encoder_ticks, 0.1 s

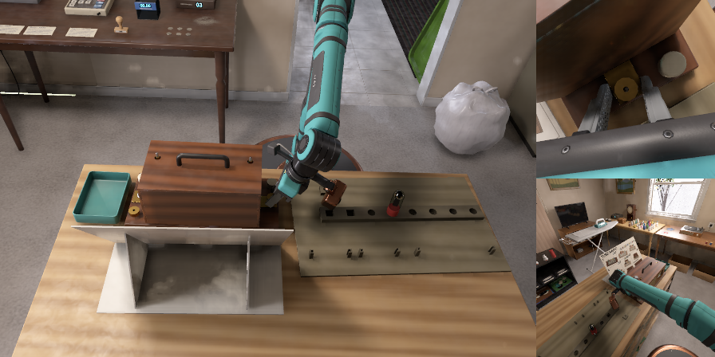R joints 14 -5 111 -27 80 -74, 538 -218 48, -18 -41 -90, -92 40 0, 37. Camera 1329 -367 954, -68 11 -72, 11 99 5
2205,1987,3314,1746,2956,1205,37

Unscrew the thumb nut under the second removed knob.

2227,2038,3262,1804,3080,1472,37
